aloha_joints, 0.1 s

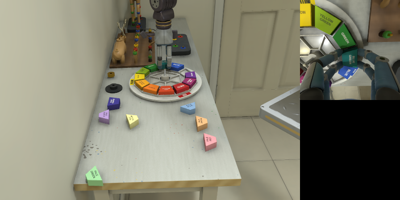R joints -4 64 76 0 40 38, 889 50 41, 0 0 -100, 83 -56 0, 33, tips 19 -25 146, 18 24 146, -18 24 146, -18 -25 146. Torso joints 520. Base. Camera 14 685 550, 71 -45 -54, -56 -83 -5
[-0.073, 1.109, 1.329, 0.004, 0.699, 0.663, 0.26, 0.019, -0.025, 0.146, 0.018, 0.024, 0.146, -0.018, 0.024, 0.146, -0.018, -0.025, 0.146, 0.520, 0.000, 0.000, 0.000]

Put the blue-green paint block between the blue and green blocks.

[-0.073, 1.120, 1.319, 0.004, 0.706, 0.657, 0.15, 0.019, -0.018, 0.144, 0.018, 0.013, 0.143, -0.018, 0.015, 0.143, -0.018, -0.014, 0.143, 0.520, 0.000, 0.000, 0.000]
